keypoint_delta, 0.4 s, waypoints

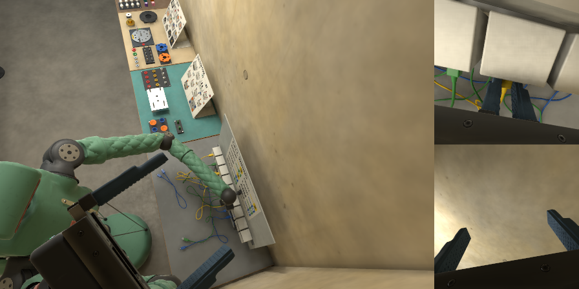R -5 252 49, 76 0 65, 60 36 -71, 110. L 204 1469 334, 8 100 2, 31 0 -95, 15. Base. Camera 2463, 9 89 45, 100 -10 0

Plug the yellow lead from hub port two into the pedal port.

R504501500500500501500500501 L502501501498500507503500493 B500500500
